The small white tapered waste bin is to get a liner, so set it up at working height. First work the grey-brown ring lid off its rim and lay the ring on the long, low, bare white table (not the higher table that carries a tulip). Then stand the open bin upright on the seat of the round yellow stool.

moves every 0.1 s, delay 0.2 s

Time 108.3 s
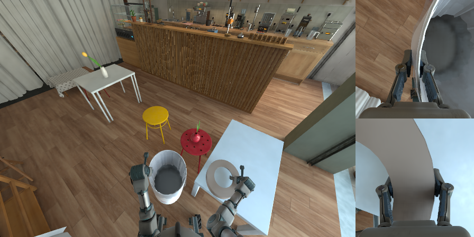C546 R612758333511590542597500474058e545699259 L450704328505593536600498492010e461699245 E500546

R518510502500519499500
R517514502500514499500
R515519501500508500500e513493516
R509523500500504500500
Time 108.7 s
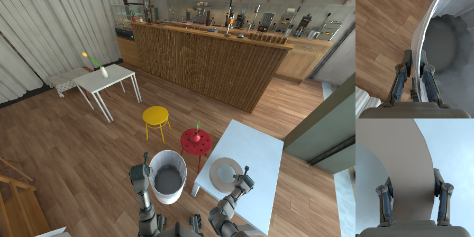C546 R622764335524590537585499448058e547697265 L450704328505593536600498492010e461699245 E500546

R502522500
R499517499
R499510499e506497505
R499507499e504496507
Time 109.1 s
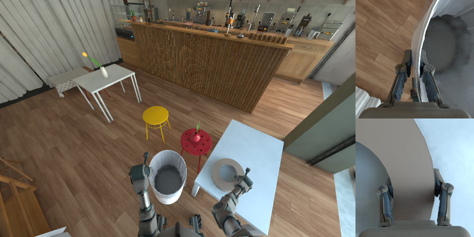C546 R626774335527590535581499441057e553695269 L450704328505593536600498492010e461699245 E500546

R498505500e503497506
Re503498504
hold
hold
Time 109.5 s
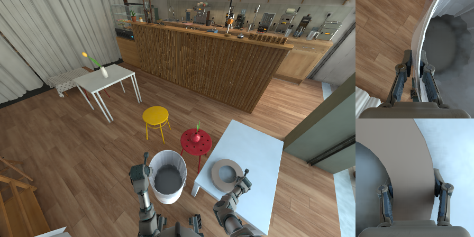C546 R627777336527590535581499441057e555694272 L450704328505593537600498492010e462700245 E500546

hold
R500499500500500500500
hold
hold
